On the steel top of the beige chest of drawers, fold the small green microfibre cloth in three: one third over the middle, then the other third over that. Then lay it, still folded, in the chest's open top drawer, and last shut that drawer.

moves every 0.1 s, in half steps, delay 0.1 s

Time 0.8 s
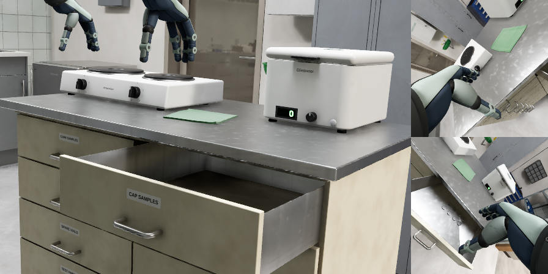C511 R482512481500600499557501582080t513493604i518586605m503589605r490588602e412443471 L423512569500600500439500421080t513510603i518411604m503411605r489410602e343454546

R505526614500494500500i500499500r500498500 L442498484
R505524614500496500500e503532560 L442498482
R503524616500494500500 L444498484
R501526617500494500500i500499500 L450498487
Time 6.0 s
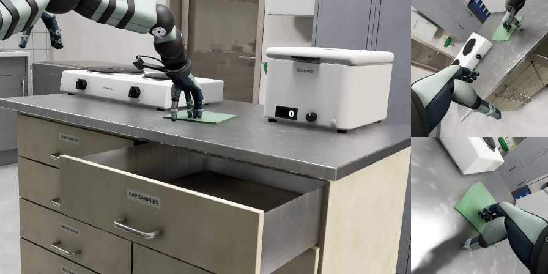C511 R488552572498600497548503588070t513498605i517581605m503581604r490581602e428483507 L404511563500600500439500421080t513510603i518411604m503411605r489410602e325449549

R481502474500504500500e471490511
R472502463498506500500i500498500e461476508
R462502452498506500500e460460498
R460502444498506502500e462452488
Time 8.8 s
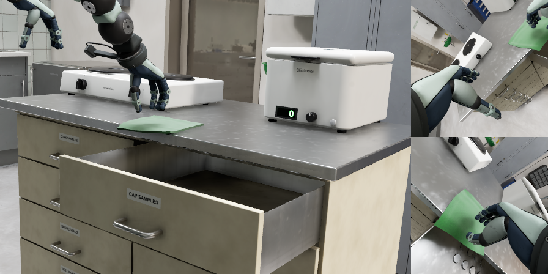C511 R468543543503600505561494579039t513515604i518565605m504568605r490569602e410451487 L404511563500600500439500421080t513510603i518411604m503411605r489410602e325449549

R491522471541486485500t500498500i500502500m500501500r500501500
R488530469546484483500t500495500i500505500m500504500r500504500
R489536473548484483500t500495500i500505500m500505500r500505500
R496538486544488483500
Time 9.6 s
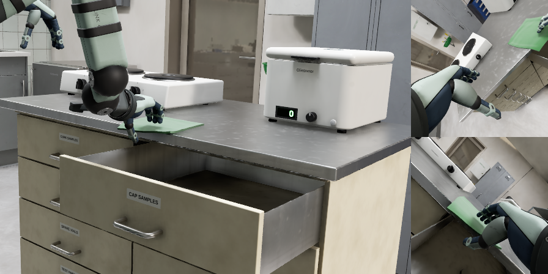C511 R468554539518581555543443570055t512506604i518574605m503573605r490574602e447468476 L405511563500600500439500421080t513510603i518411604m503411605r489410602e325449549

R504498516t501511500i500495500m500497500r500495500
R501496506t500503500i500498500r500498500
R500496498t500504500i500498500r500496500
R497496494t500514498i500491499m500494499r500494500
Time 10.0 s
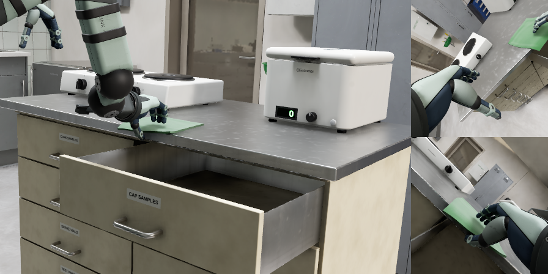C511 R469555543519580557542441569045t513513604i518570605m504571605r490570602e447469478 L404511563500600500439500421080t513510603i518411604m503411605r489410602e325449549

R495496494t500502500i500497500m500497500r500497500
R496496496t500501500i500495500m500495500r500496500
R496496496t500498501i500497501m500496501r500495500
R496496496t500501500i500495500m500495500r500494500
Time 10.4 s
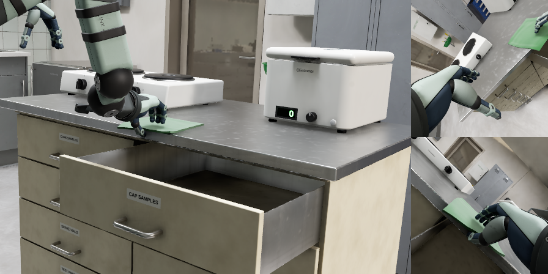C511 R469554542518580557542441569036t513517604i518565605m504567605r490566603e447469477 L404511563500600500439500421080t513510603i518411604m503411605r489410602e325449549

R495496494t500503500i500495500m500495500r500494500
R495496494t500504500i500495500m500495500r500495500
R496494496i500495500m500495500r500495500
R496494496t500504500i500495500m500495500r500496500
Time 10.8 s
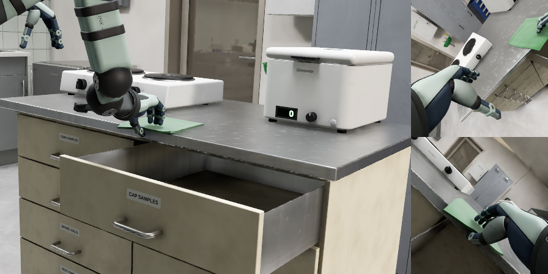C511 R469553542518580557543441569028t513519604i518559605m504561605r490559603e447468476 L404511563500600500439500421080t513510603i518411604m503411605r489410602e325449549

R496496496t500504500i500495500m500495500r500495500
R496496496t500504500i500494500m500495500r500494500
R496494496t500504500i500494500m500495500r500494500
R496494496t500504500i500494500m500495500r500494499
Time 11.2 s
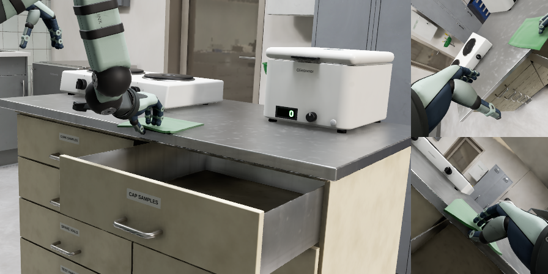C511 R468553541519580557542441569018t513523604i518553606m504555605r490553603e447468476 L404511563500600500439500421080t513510603i518411604m503411605r489410602e325449549

R496496496t500504500i500494500m500495500r500494499
R496496496t500504500i500494500m500495500r500494500
R496496496t500505500i500493499m500495500
R498492500492500503500t499505500i500493499m500495500r500495500
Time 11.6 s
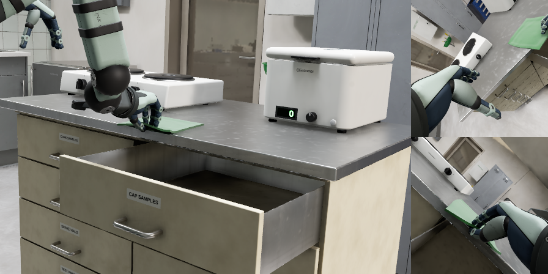C511 R468552540518580557542441569007t513528605i518546606m504549605r490546602e446467475 L404511563500600500439500421080t513510603i518411604m503411605r489410602e325449549

R501486506483500506500t499505500i500494498m500495500r500494500
R504476514469502512500t500506500m500495500
R508472519458506517500t500504499i499497499m500494499
R512470521450508518500t501509498i499495499m500498499
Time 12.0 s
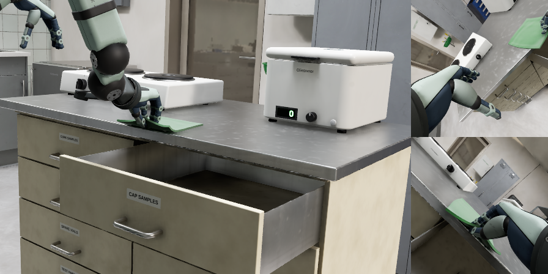C511 R468550542514587546545453576001t512529606i518541605m504543606r490540603e436458478 L405511563500600500439500421080t513510603i518411604m503411605r489410602e325449549

R512476521446506518500t502523491i498488494m500494496
R512484521444504520500t505536482i497480489m501491494
R512496521444504522500t506540476i496476486m501489493
R512506521448502524500m502490494
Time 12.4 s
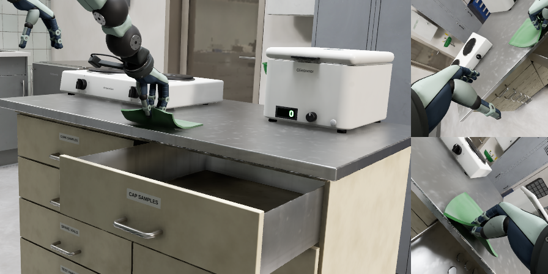C511 R471546545502600509551491585000t512531605i518541605m503541605r490539602e420453485 L404511563500600500439500421080t513510603i518411604m503411605r489410602e325449549

R510512521455500525500
R510516519464500522500
R510514515475500515500t506538478i496477487
R507508511t504529485i497485492m501496497r499503500
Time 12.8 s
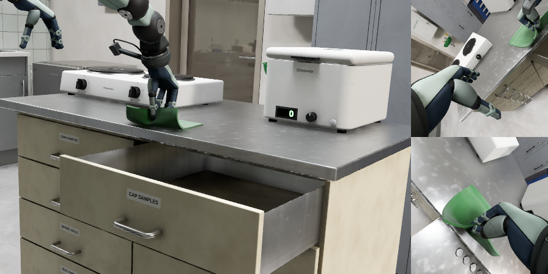C511 R474549550484595474550531581000t512532605i518541605m503540604r490539602e426464495 L404511563500600500439500421080t513510603i518411604m503411605r489410602e325449549

R503504508t502510496i499500499m501506500r499509500
R500500504508500495500t500495499i500511501m500512501r500512500
R500498502513500492500t500492500i499514501m501512501r500509500
R500496504515500490500t501491500i499511499m501510501r501508500
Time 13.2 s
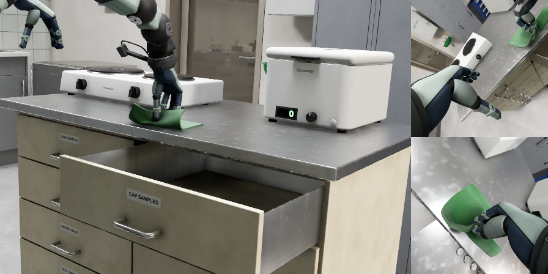C511 R475550551483595473550532581000t512533604i518545606m503546605r489546602e427465495 L404511563500600500439500421080t513510603i518411604m503411605r489410602e324449549

R500496504515498490500t500498500i499501499m501500500r500501500
R503494506515496490500t500499500i500500499m500501500r500503500
R505490509517492490500t500498500i500501500m499501500r500503500
R510482515515482492500t500494500i500506500m499506500r500507500
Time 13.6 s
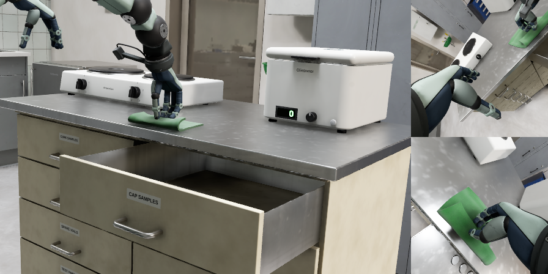C511 R475549553490598484550519584013t512526604i517553605m504552605r489551602e425462494 L404511563500600500439500421080t513510603i518411604m503411605r489410602e325449549

R512476521511472495500t500498500i500501500m500501500r500502500
R514476521510462497500t500496500i500503500m500503500r500504500
R510482517508456497500t500498500
R507488509506450497500t500495500i500505500m500505500r500506500
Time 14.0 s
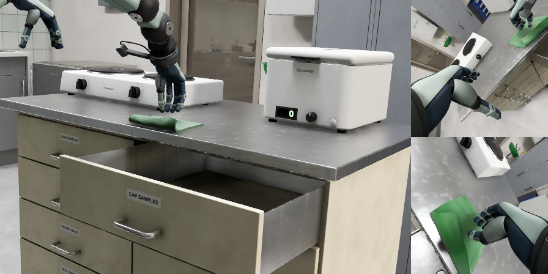C511 R479544558497600493530508595022t512522604i518557605m503557605r489557602e431464491 L404511563500600500439500421080t513510603i518411604m503411605r489410602e325449549

R500494504504444500500t500499500i500501500m500501500r500501500
R500498500504442500500t500496500i500504500m500504500r500503500
R498500500504442500500t500494500i500506500m500506500r500506500
R498502500506442497500t500492500i500508500m500508500r500508500
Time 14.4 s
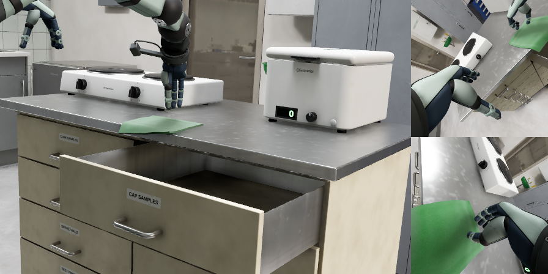C511 R480543560501600495494505600027t512519604i518560605m503560605r489560602e439470489 L404511563500600500439500421080t513510603i518411604m503411605r489410602e325449549

R498504498506442497500
R496504498506442495500
R496506496506442495500
R496506496508444495500
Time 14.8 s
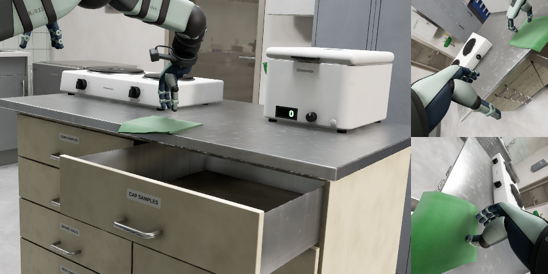C511 R480544560504600501452501588042t512512604i518567605m503567605r489568602e449483488 L404511563500600500439500421080t513510603i518411604m503411605r489410602e324449549

R497506494508450495500
R497504494504462498500
R494502497502476498500
R492500497502488500500
